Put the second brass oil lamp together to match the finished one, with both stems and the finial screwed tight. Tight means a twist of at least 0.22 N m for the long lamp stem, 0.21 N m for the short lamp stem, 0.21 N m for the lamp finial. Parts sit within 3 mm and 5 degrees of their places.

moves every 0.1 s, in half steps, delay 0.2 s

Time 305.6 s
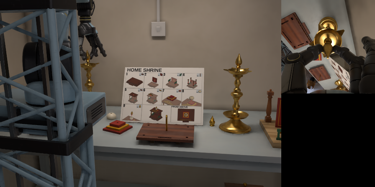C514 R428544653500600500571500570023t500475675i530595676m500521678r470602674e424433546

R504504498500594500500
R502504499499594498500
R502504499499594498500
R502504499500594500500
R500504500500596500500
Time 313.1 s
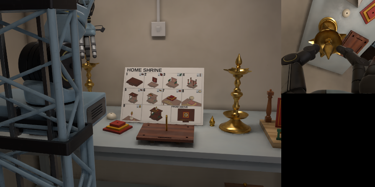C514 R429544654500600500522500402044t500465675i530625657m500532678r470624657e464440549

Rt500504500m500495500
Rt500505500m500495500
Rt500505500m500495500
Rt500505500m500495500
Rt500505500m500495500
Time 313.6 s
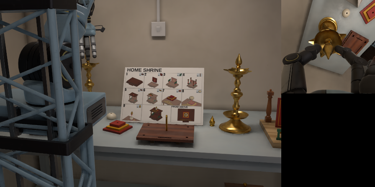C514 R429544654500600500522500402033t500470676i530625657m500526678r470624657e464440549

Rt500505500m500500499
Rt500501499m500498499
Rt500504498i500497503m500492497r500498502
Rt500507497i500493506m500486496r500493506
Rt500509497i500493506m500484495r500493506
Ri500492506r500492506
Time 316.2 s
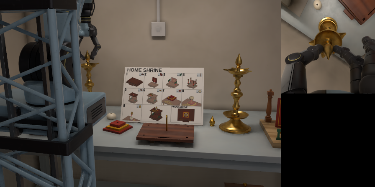C514 R429545653500600500404500472024t500475675i530596676m500522678r470595676e449434547

R498498501499594498500
R500498500500594500500
R501500502500594500500
R501500502500594500500
R501500502500594500500
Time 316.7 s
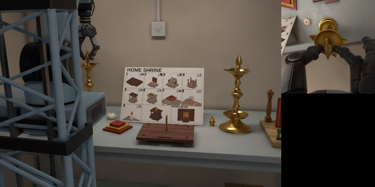C514 R428545653500600500416500555024t500475675i530596676m500522678r470595676e440433546

R502498499500594500500
R502498499499594498500
R500500500499594498500
R500500500500596500500
R500500500500596500500
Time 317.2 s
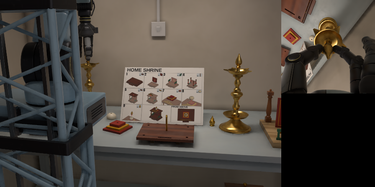C514 R428545653500600499486501599024t500475675i530596676m500522678r470595676e432433546

R500500500500594500500
R500500500500594500500e461502498
R500498500500594500500
R500498500499594498500
R502500499499594498500
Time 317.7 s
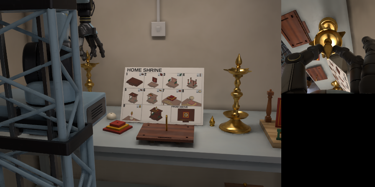C514 R428545653499600500567500575024t500475675i530596676m500522678r470595676e424433546

R502500499500594500500
R502500499500594500500
R502500499500594500500
R500500500499594498500
R500500500500594500500
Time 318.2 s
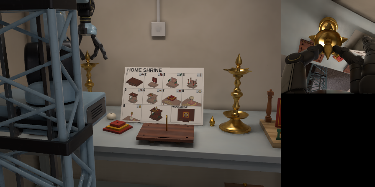C514 R428545654500600500600500499024t500475675i530596676m500522678r470595676e416435546

R500500500500594500500
R499500498500594500500
R500500500499594498500
R500500500499594498500
R500500500500588500500
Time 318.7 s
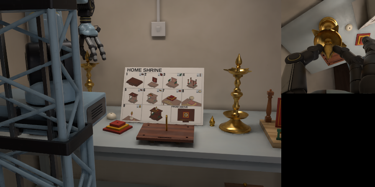C514 R428545654499600500565500424024t500475675i530596676m500522678r470595676e407437546

R500500500500574500500
R500498500500550500500
R500500500500524500500
hold
hold
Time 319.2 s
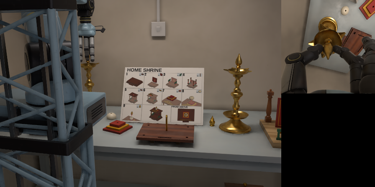C514 R429545653500600500506500400024t500475675i530596676m500522678r470595676e402440547

Rt500507498i500499500m500489497
Rt500503499m500496499
Rt500499500i500501500m500501500
Ri500501500
Rt500499500
Rt500499500m500500499
Rt500497500m500502500
Rt500493500i500508496m500507500r500509496
Rt500493500i500516491m500509500r500517491
Ri500517490m500506500r500517490
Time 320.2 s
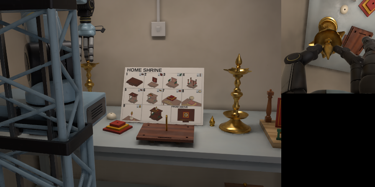C514 R429545653499600500506500400030t500472676i530596676m500525678r470595676e402440547

Ri500514490r500516489
Ri500511492r500514490
Ri500510492r500511492
Ri500508494
R500498500500498500500r500502498
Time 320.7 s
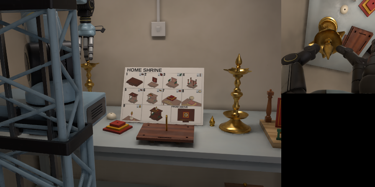C514 R429545653499600500506500400043t500466676i530619662m500532678r470621660e402440547

R500498500500480500500
R501500502500456500500r500502498
R503500501500432500500r500503497
R502502499500416500500i500502498
R499500498500408500500
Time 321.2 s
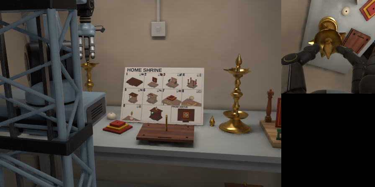C514 R429545654500600500526500404043t500466676i530623658m500532678r470622659e405438547

R500498500500406500500r500504496
R500498500501406502500
R500500500501406502500
R500500500500406500500
R500498500500406500500
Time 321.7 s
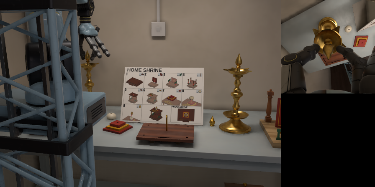C514 R428545654500600500589500455043t500466676i530623659m500532678r470622659e413435546

R499500498500406500500
R499500498501406502500e526494498
R500500500501406502500
R500498500500406500500
R502498499500406500500
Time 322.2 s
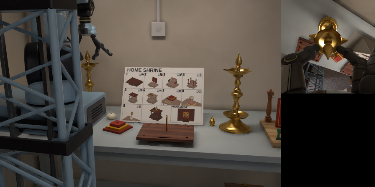C514 R428545653500600500592500539043t500466676i530623659m500532678r470622659e421434546

R502498499500406500500
R500500500500406500500
R500500500500406500500
R502500499500406500500
R502500499498406501500
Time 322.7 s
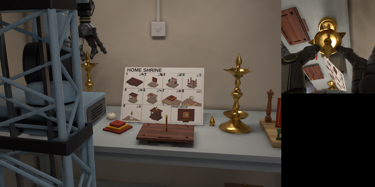C514 R428545653500600500531500595043t500466676i530623659m500532678r470622659e429433546

R502500499498408501500
R500500500500408500500
R500498500500406500500
R500498500500406500500
R501502502500406500500
